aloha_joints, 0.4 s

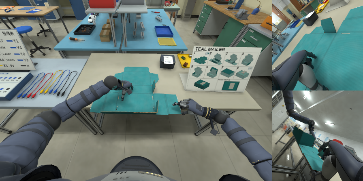R joints -1 48 -15 88 140 -58 -103, 453 -236 21, 30 68 -67, 26 61 75, 44, tips 15 6 120, 15 87 121, 6 44 75, -10 40 66, -22 39 60. L joints 44 30 -57 96 38 -63 23, 568 82 13, 1 0 -100, -86 50 -1, 71, tips 15 13 122, 15 -103 124, 6 -44 75, -10 -40 66, -21 -39 59. Torso joints 679. Base. Head 2 50. Camera 123 3 586, 64 3 -77, 4 -100 0
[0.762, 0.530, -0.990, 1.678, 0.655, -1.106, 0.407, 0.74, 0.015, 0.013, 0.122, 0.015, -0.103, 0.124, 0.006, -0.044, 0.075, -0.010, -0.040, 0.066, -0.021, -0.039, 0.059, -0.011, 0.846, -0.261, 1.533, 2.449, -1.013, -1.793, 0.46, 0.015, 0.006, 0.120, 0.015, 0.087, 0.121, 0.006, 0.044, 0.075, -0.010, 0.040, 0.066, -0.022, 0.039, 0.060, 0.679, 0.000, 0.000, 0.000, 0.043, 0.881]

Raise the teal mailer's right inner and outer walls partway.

[0.753, 0.517, -1.006, 1.641, 0.660, -1.100, 0.397, 0.59, 0.019, 0.008, 0.123, 0.018, -0.091, 0.127, 0.006, -0.044, 0.075, -0.010, -0.040, 0.067, -0.021, -0.039, 0.060, 0.165, 0.951, -0.391, 1.659, 2.365, -0.972, -1.570, 0.46, 0.015, 0.007, 0.119, 0.015, 0.087, 0.121, 0.006, 0.044, 0.075, -0.010, 0.040, 0.066, -0.021, 0.039, 0.060, 0.678, 0.000, 0.000, 0.000, 0.043, 0.881]
